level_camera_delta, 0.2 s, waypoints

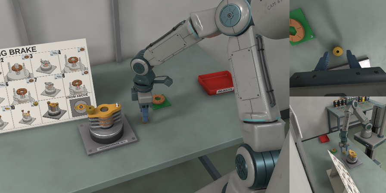R -9 765 885, 0 100 0, 13 0 -99, 48. Camera 1657, -1 61 79, 100 1 0

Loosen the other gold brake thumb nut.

R492455494500560500500
